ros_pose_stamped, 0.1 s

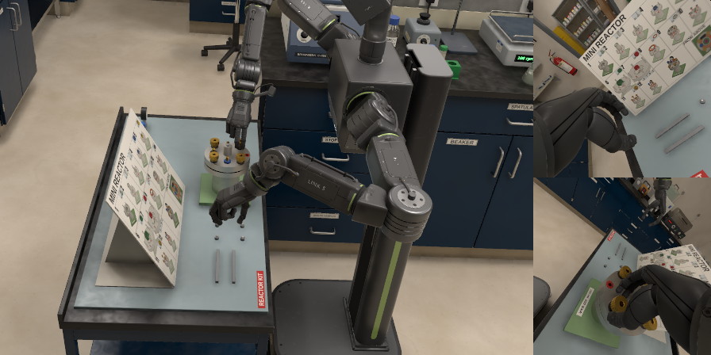R 373 -34 169, 0 -1 -100, 20 98 -1, 32, tips 13 17 104, 20 62 106, 5 61 105, -8 34 55, -18 33 50. L 408 372 206, 0 0 -100, -100 0 0, 33, tips 12 -17 104, 20 -62 106, 5 -62 105, -8 -34 55, -18 -33 50. Base. Camera 452 1534 1146, -8 -82 -57, -100 4 8
right_pose: {position: {x: 0.3726, y: -0.0342, z: 0.1693}, orientation: {x: 0.099, y: 0.995, z: -0.005, w: 0.001}}
right_gripper: {position: 0.0319}
right_thumb: {thumb_x: 0.0130, thumb_y: 0.0169, thumb_z: 0.1043}
right_index: {index_x: 0.0201, index_y: 0.0616, index_z: 0.1058}
right_middle: {middle_x: 0.0049, middle_y: 0.0612, middle_z: 0.1052}
right_ring: {ring_x: -0.0080, ring_y: 0.0339, ring_z: 0.0551}
right_little: {little_x: -0.0175, little_y: 0.0332, little_z: 0.0499}
left_pose: {position: {x: 0.4080, y: 0.3721, z: 0.2064}, orientation: {x: -0.707, y: 0.707, z: 0.000, w: 0.001}}
left_gripper: {position: 0.0326}
left_thumb: {thumb_x: 0.0123, thumb_y: -0.0167, thumb_z: 0.1042}
left_index: {index_x: 0.0202, index_y: -0.0617, index_z: 0.1057}
left_middle: {middle_x: 0.0049, middle_y: -0.0620, middle_z: 0.1054}
left_ring: {ring_x: -0.0085, ring_y: -0.0336, ring_z: 0.0553}
left_little: {little_x: -0.0181, little_y: -0.0326, little_z: 0.0498}
base: {forward: 0.0000, left: 0.0000, turn_left: 0.000}

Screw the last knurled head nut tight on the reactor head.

right_pose: {position: {x: 0.3745, y: -0.0340, z: 0.1689}, orientation: {x: -0.045, y: 0.999, z: -0.005, w: 0.006}}
right_gripper: {position: 0.0322}
right_thumb: {thumb_x: 0.0132, thumb_y: 0.0174, thumb_z: 0.1043}
right_middle: {middle_x: 0.0049, middle_y: 0.0614, middle_z: 0.1053}
right_ring: {ring_x: -0.0081, ring_y: 0.0340, ring_z: 0.0551}
right_little: {little_x: -0.0173, little_y: 0.0332, little_z: 0.0500}
left_pose: {position: {x: 0.4080, y: 0.3722, z: 0.2062}, orientation: {x: -0.707, y: 0.707, z: 0.000, w: 0.000}}
left_gripper: {position: 0.0323}
left_thumb: {thumb_x: 0.0124, thumb_y: -0.0163, thumb_z: 0.1042}
left_index: {index_x: 0.0201, index_y: -0.0618, index_z: 0.1057}
left_middle: {middle_x: 0.0049, middle_y: -0.0621, middle_z: 0.1053}
left_little: {little_x: -0.0180, little_y: -0.0325, little_z: 0.0498}
base: {forward: 0.0000, left: -0.0001, turn_left: 0.000}
